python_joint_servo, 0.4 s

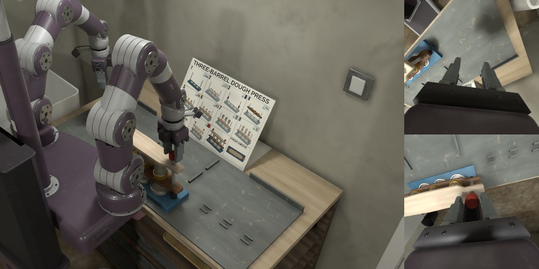R joints -10 -3 31 121 0 30 -162, 322 -144 243, 0 0 -100, -14 -99 0, 42. L joints 20 21 29 84 0 47 -72, 456 330 241, -1 0 -100, 79 62 -1, 50. Torso joints 778. Base. Camera -467 -836 1226, 61 45 -65, 62 -78 4
right.servo_j([-0.171, -0.050, 0.544, 2.120, -0.007, 0.526, -2.823])
right.gripper.move(0.042)
left.servo_j([0.342, 0.364, 0.499, 1.466, 0.000, 0.817, -1.249])
left.gripper.move(0.050)
torso.move(0.778)
base.move(0.000, 0.000, 0.000)

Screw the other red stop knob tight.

right.servo_j([-0.165, -0.051, 0.545, 2.122, 0.000, 0.524, -2.886])
